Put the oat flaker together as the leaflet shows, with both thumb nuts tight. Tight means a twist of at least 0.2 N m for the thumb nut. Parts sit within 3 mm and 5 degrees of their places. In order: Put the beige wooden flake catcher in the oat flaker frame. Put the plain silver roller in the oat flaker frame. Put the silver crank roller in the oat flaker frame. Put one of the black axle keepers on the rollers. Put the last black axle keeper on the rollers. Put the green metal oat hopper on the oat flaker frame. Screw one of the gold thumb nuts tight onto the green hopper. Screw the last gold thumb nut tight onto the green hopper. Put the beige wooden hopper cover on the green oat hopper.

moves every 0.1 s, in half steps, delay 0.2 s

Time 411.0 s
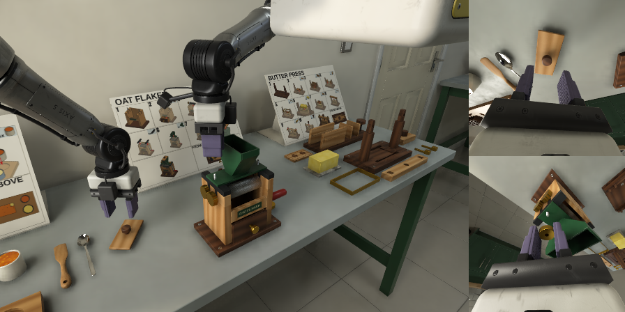C527 R490571385501600500509500600025e536502447 L434608385500600499600500497044e412498338

hold
R500502500
hold
hold
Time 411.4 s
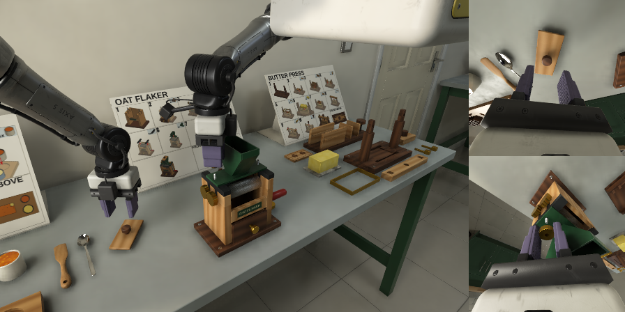C527 R490574385500600501510499599025e537503447 L434608386500600499600500497044e412498338

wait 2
R500502500
R500504500
R500506500498500499500
R500506500
R500506500
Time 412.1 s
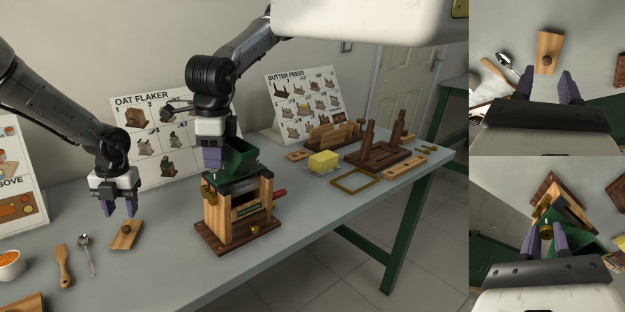C527 R490575385501600501510499600025e537504447 L434608386500600499600500497044e412498338

R500506500
R500506500
R499506502
R499506502
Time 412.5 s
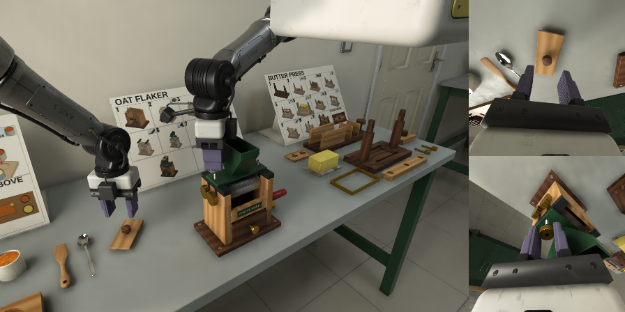C527 R490576385501600500510500600025e537505446 L434608386500600499600500497044e412498338

R500506500
R501506498
R500506500
R500506500
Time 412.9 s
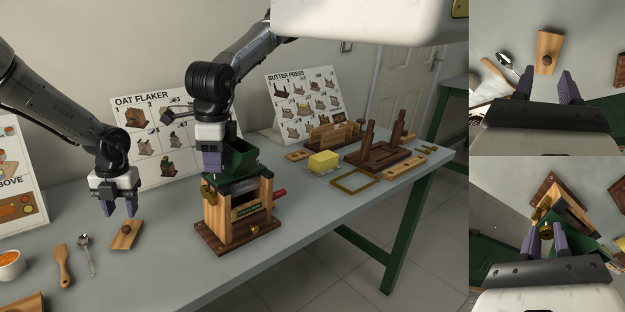C527 R490578385501600500510500600025e537505446 L434608386500600499600500497044e412498338

R500506500
R500506500
R500506500
R500508500
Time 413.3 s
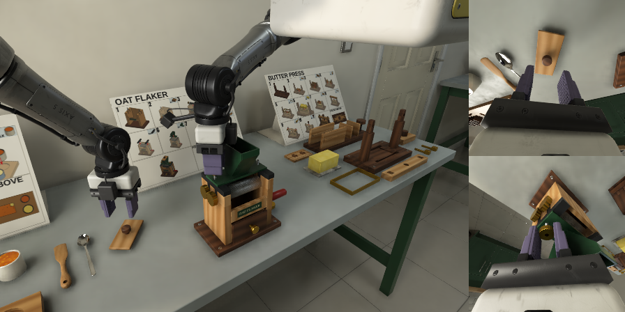C527 R490579385501600500510500600025e537506446 L434608386500600499600500497044e412498338

R500506500
R500506500
hold
R500504500
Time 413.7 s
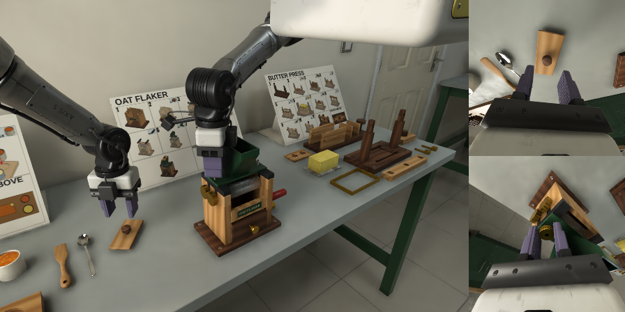C527 R490581385501600500510500600025e537507445 L434608386500600499600500497044e412498338

R500500500
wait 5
R500500500500508500506
R500500500500524500500
R500502500500544500500
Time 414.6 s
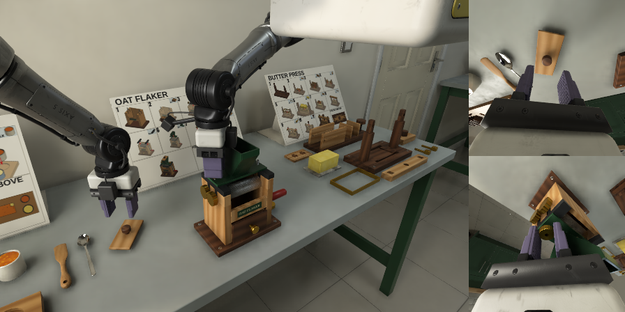C527 R490581385501600500512500599025e537507445 L434608386500600499600500497044e412498338

R500502500500566500500
R500502500500578500500
R500502500500582500500
R500502500500582500500
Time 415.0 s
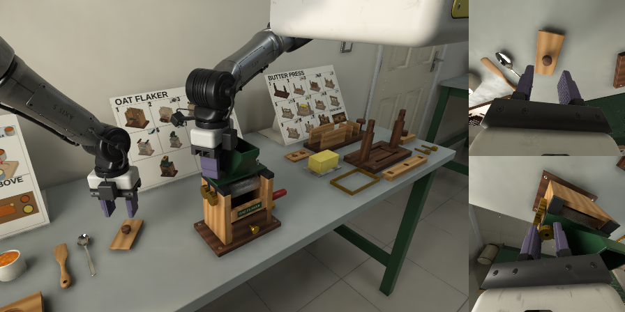C527 R490581385501600500554500584025e540512445 L434608386500600499600500497044e412498338

R500502500500582500500
R500500500500582500500
R500502500500582500500
R500502500500582500500
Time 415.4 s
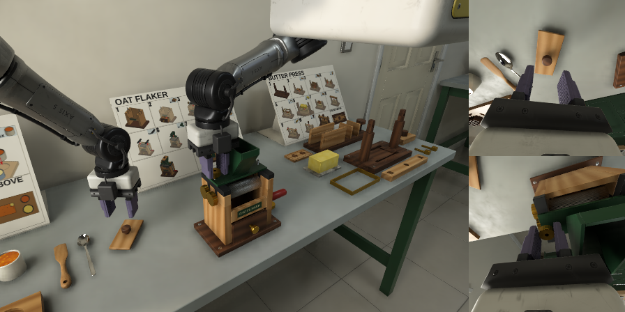C527 R490581385501600499593500537025e544519444 L434608386500600499600500497044e412498338

R500502500500582500500
R500500500500582500500
R500502500499582502500
R500502500499582502500
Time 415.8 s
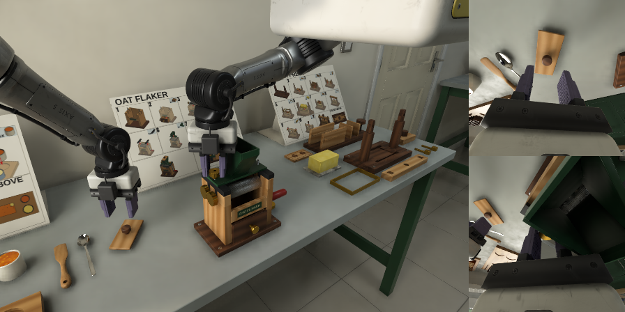C527 R490581385500600499597500477025e549526441 L434608386500600499600500497044e412498338

R500502500500580500500
R500500500500582500500
R500500500500582500500
R500502500500582500500
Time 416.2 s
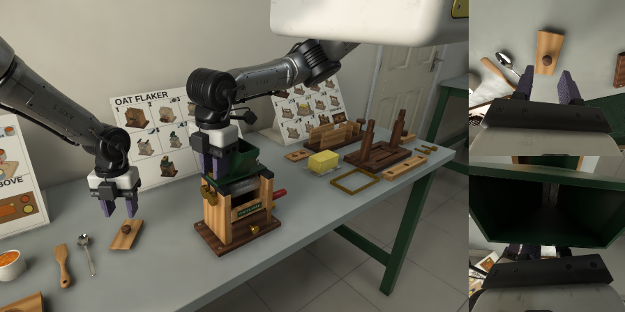C527 R490581385499600499566500425025e553533437 L434608386500600499600500497044e412498338

R500502500500582500500
R500502500500580500500
R500502500500580500500
R500502500500582500500
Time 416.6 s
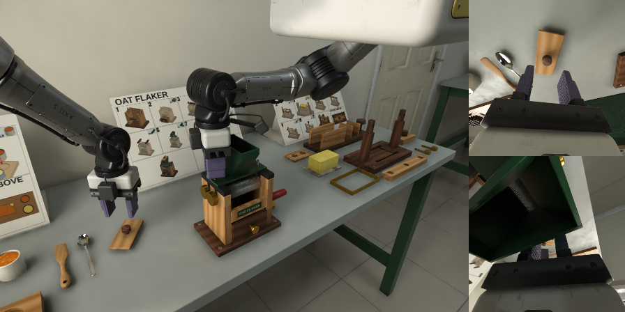C527 R490581385499600500517500402025e556538432 L434608386500600499600500497044e412498338

R500500500500582500500
R500500500500582500500
R500502500500582500500
R500502500500574500500
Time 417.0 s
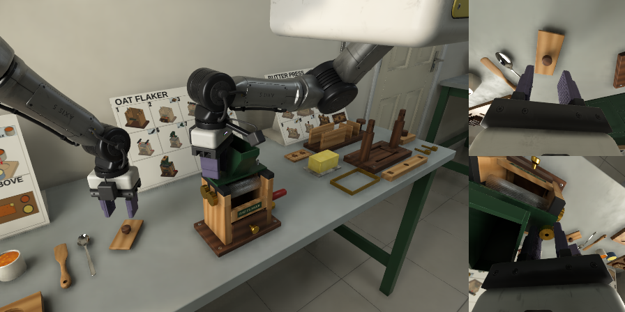C527 R490581385499600500451500413025e561546423 L434608385500600499600500497044e412498338

R500502500500558500500
R500502500500538500500
hold
hold
